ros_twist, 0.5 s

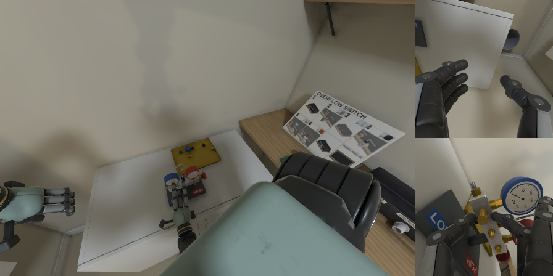R 424 -111 87, 95 -32 0, -8 -26 96, 22, tips 0 -21 144, 23 88 141, 0 19 146, -23 90 139. L 501 213 318, 19 -4 -98, 19 98 0, 52, tips 0 36 145, 23 -34 147, 0 -34 147, -23 -34 147. Base. Head -40 46. Camera 115 -50 759, 53 -45 -72, -64 -77 0

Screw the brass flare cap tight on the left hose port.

right_twist: {linear: {x: 0.001, y: 0.002, z: 0.000}, angular: {x: -1.81, y: 0.60, z: -0.01}}
right_gripper: {position: 0.014}
right_thumb: {thumb_x: 0.000, thumb_y: 0.009, thumb_z: 0.000}
right_index: {index_x: 0.000, index_y: 0.016, index_z: -0.015}
right_middle: {middle_x: 0.000, middle_y: -0.008, middle_z: 0.002}
right_ring: {ring_x: 0.000, ring_y: 0.015, ring_z: -0.013}
left_twist: {linear: {x: 0.000, y: 0.000, z: 0.000}, angular: {x: 0.00, y: 0.00, z: 0.00}}
left_gripper: {position: 0.052}
left_thumb: {thumb_x: 0.000, thumb_y: 0.000, thumb_z: 0.000}
left_index: {index_x: 0.000, index_y: 0.000, index_z: 0.000}
left_middle: {middle_x: 0.000, middle_y: 0.000, middle_z: 0.000}
left_ring: {ring_x: 0.000, ring_y: 0.000, ring_z: 0.000}
cmd_vel: {linear: {x: 0.000, y: 0.000}, angular: {z: 0.000}}
head: {pan: 0.00, tilt: 0.00}
